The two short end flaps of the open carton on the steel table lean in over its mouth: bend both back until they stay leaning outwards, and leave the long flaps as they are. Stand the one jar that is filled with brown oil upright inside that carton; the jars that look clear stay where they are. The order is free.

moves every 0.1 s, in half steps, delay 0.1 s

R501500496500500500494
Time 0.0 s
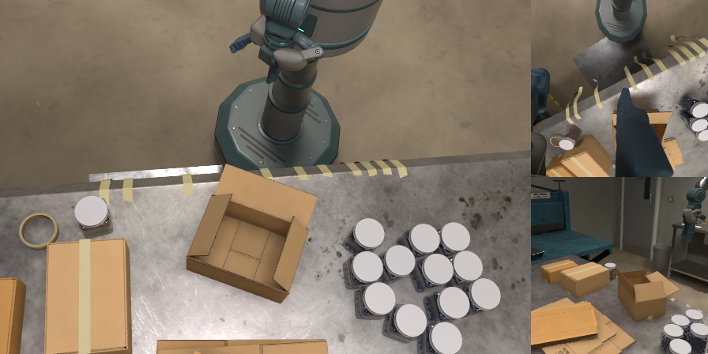C566 R537775427500600500579500439090e560638482

R502504483
R502508464500498500483
R502516435500496500500
R502522411499494501488
R503526395499492501500
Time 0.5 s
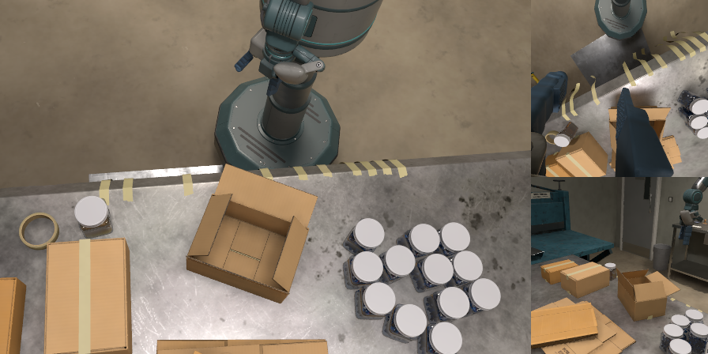C566 R537777417500600500580500441069e559641477

R504528391497488503487
R501528391496486502500
R501528391496486502494
R501530391496486502500
R503534392495486503500
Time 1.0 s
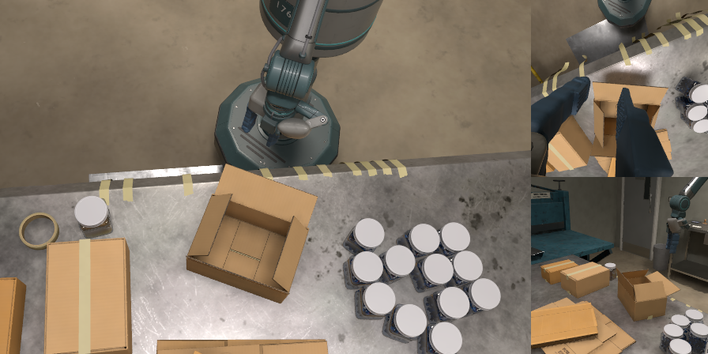C566 R537784389498600498587501450045e558654458

R501536391493484502500
R504536388493484502500
R502534387494486500500
R504532385496488502500
R503534392496488502500
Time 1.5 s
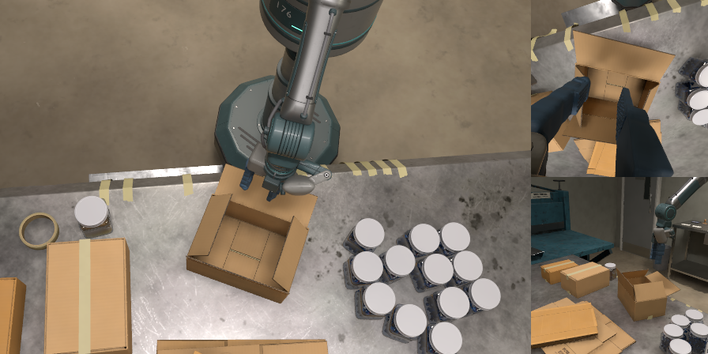C566 R538793360498600495593500462045e557673440

R505536402496490502500
R503536425494494500500
R500536449
R499528475
R499514489
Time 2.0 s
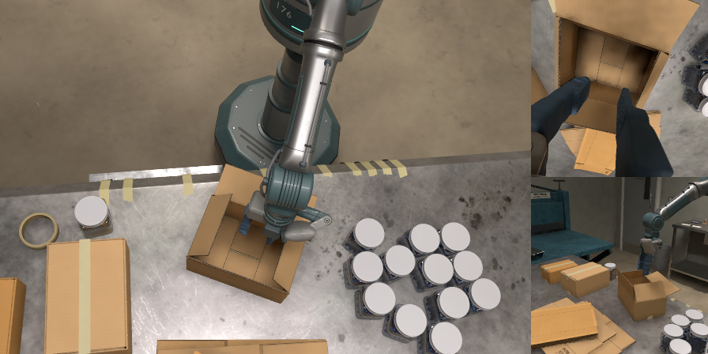C566 R538802340497600493595500468045e557696428

R501502496
hold
hold
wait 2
R501502496
hold
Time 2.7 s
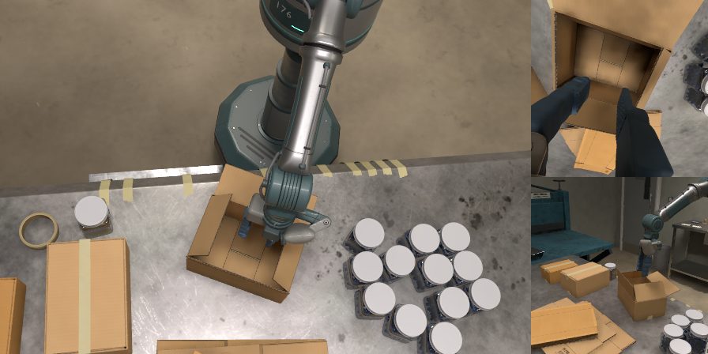C566 R538803340497600492595500468045e557698428

hold
hold
R501522499
R503544500
R514556496
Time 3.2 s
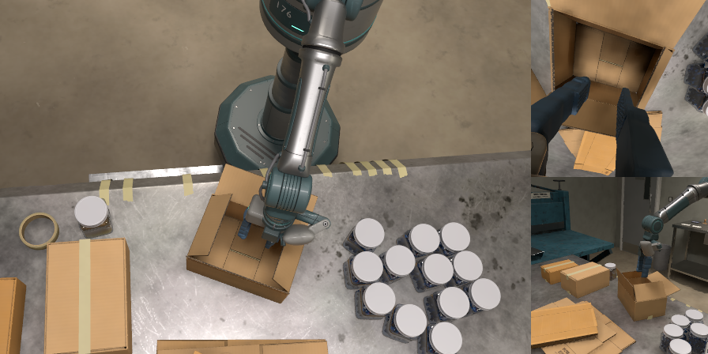C566 R539806340497600492595500468045e557699427

R525548490
R536526487
R542500486
R544484483
R547482483
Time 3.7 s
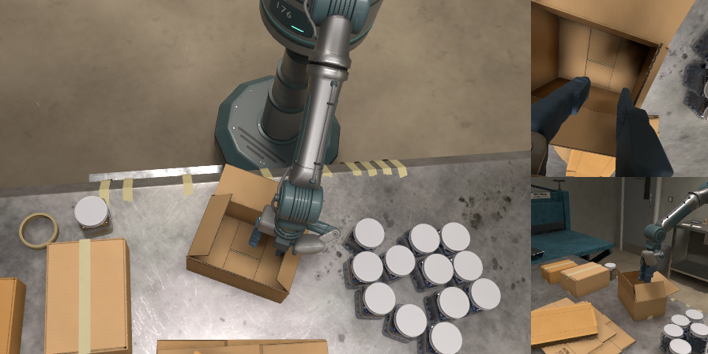C566 R546812337497600492595500468045e561705425

R551490482
R556500480
R556512480
R553518480
R544526483
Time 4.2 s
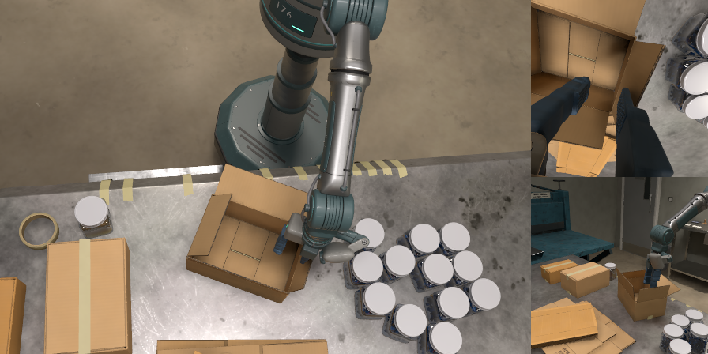C566 R560812333497600492595500468045e568708423

R530528487
R500520497
R466508507
R432500519
R414500527
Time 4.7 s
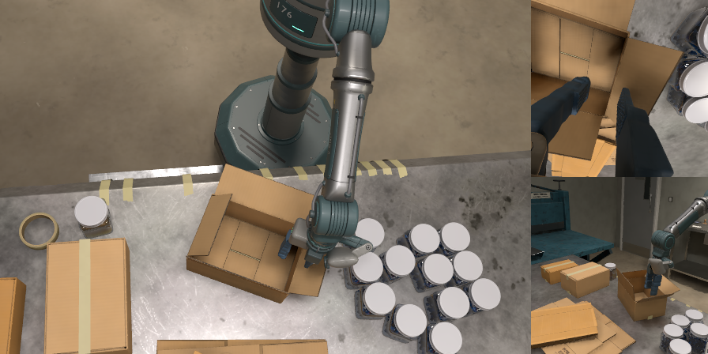C566 R560816333497600492595500468045e570713422

R402498531
R404500532
R411498530
R422496527
R436492520
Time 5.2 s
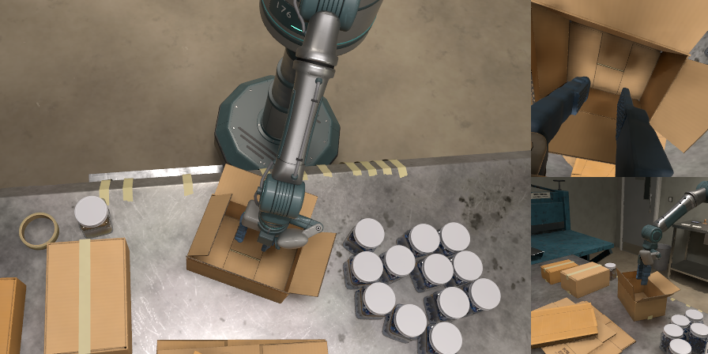C566 R535815341498600492595499468045e556705426

R448490515
R455486511
R455486511
R450492514
R447500517
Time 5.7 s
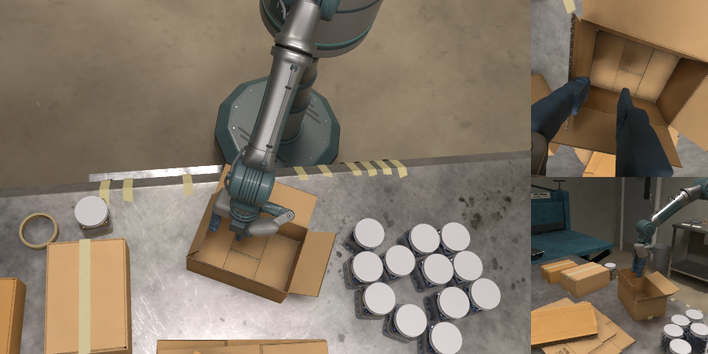C566 R521812346497600492595500468045e548701429

R447510517
R451518515
R460526512
R469526507
R483518504
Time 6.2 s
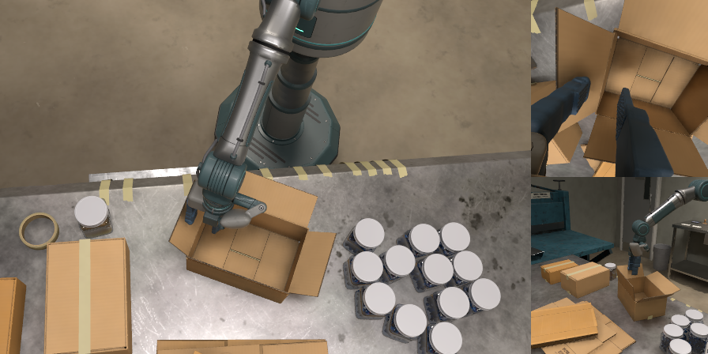C566 R508816350498600492595500468045e541703431

hold
hold
hold
hold
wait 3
R501480499499498501500
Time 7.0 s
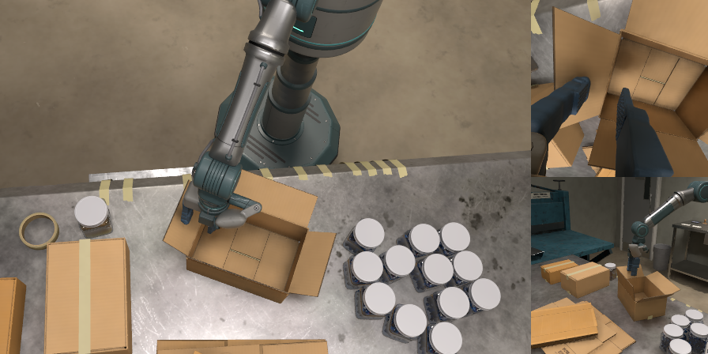C566 R507817351497600492595500468045e540705431

R496460499499496501506
R472446502493490502500
R445448507489486503520
R420462511485482505500
R407484513483478504515
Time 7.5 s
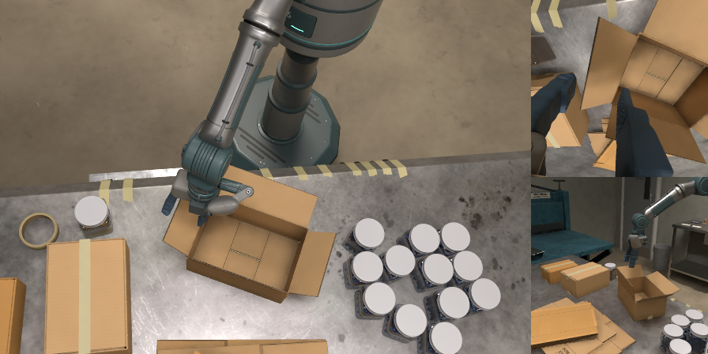C566 R498806352496599485597500476065e537697435

R403500512479476503500
R403508512476476503513
R406514512476476503500
R409518512477476501500
R407522513479476500500
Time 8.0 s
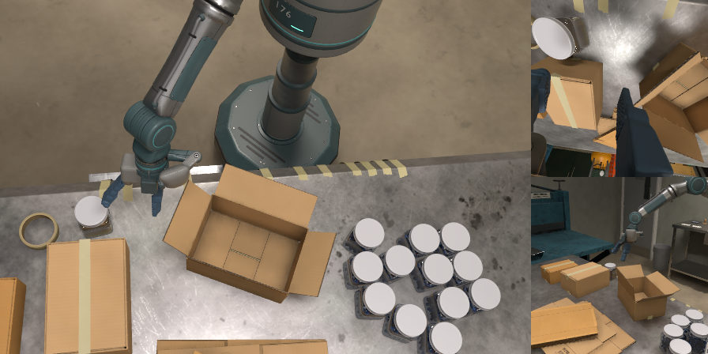C566 R472807356499594465600500498089e522697443

R410526516480478501500
R417530514483482501500
R433532512487486499500
R455534508490490499500
R476532503
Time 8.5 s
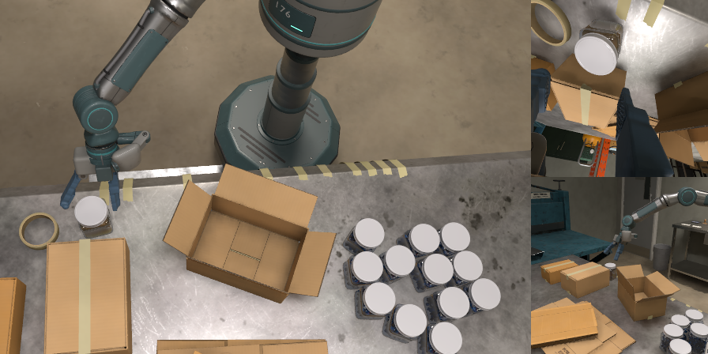C566 R451815360508588452599500516090e507714450

R492518500
hold
R503498500
hold
hold
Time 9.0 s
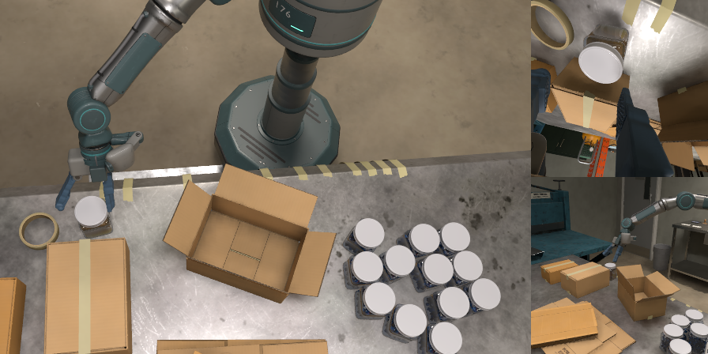C566 R448818360508587451599500516089e504720451

hold
R503518500
R504536498
R506550500
R504552498
R503546500
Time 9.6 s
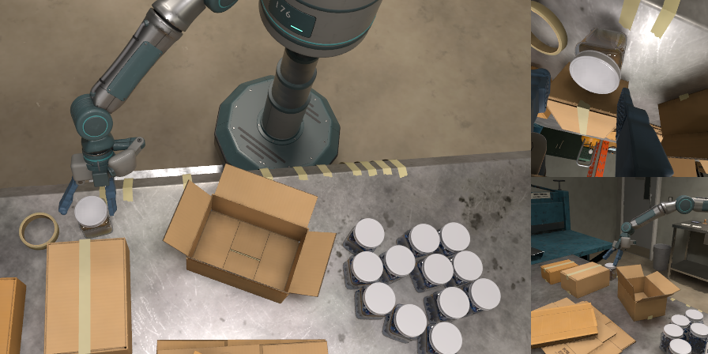C566 R449826360508587451599500516089e504726451

R501536499
R496522499
R493516499
hold
R500504500
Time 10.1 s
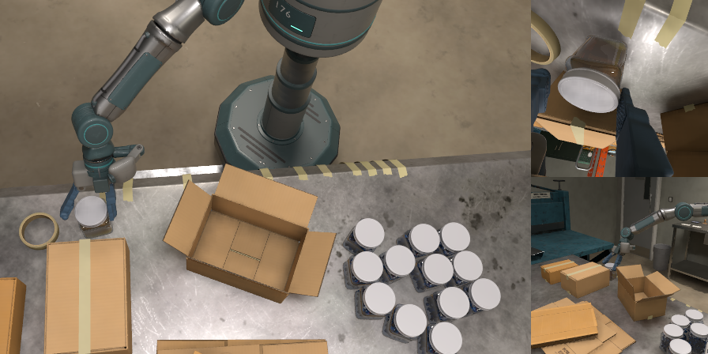C566 R448834360508587451599500517090e504736451

hold
R501498499500500500460
R501498499500500500460
R503500500500500500460
R503500500500500500460
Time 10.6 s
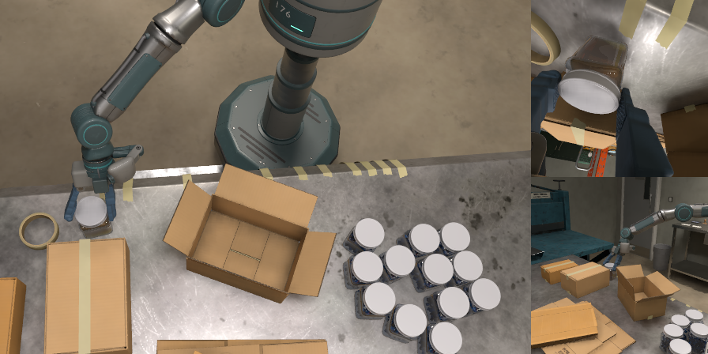C566 R447834360508587451599500517079e504738451

R503500500500500500460
R503500500500500500460
hold
hold
hold
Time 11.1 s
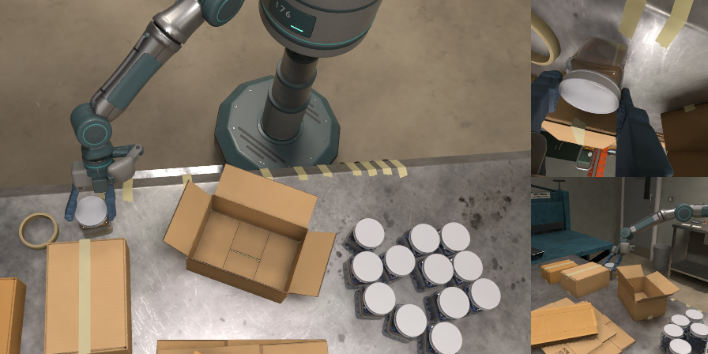C566 R447834360508587451599500517078e504738451

hold
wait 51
R503498500
R503480500
R504456498500502500500
R505420494500506503500
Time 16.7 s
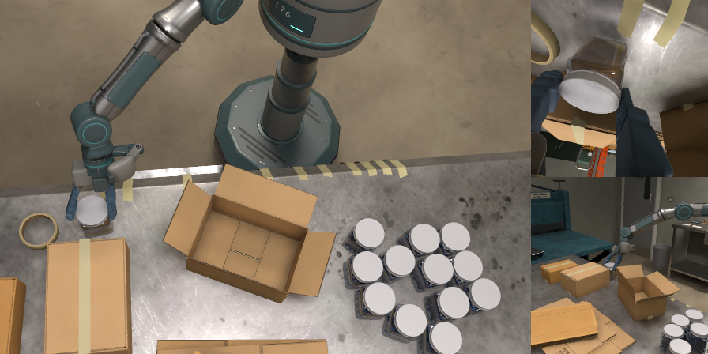C566 R448832360509587451599499516078e504736451

R511398494500508503500
R524388492501512501500
R536392490500514500500
R553400486500514500500
R570412482500516500500
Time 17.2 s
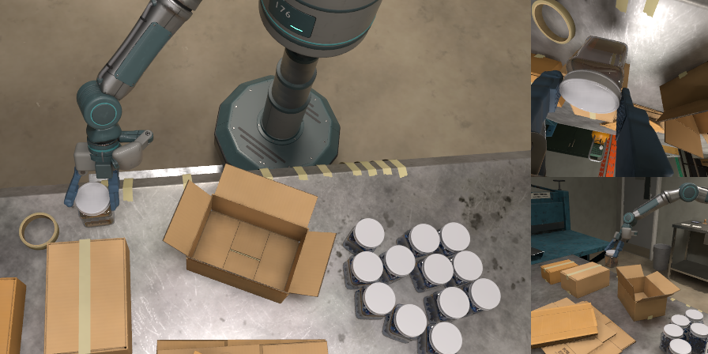C566 R453806358503586450600500506078e508708450

R584426479501518501500
R594438477501518501500
R596452476500518500500
R599462476500518500500
R603470475500518500500
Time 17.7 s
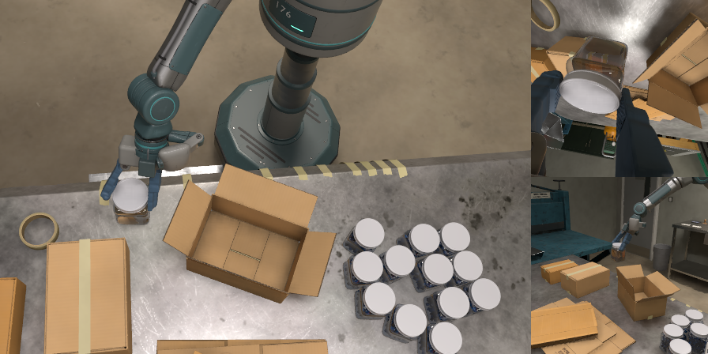C566 R476789352494587450599500488078e524683449

R607476470500518500500
R607484470500520500500
R606490472500520500500
R608496473500518500500
R609500472500516500500
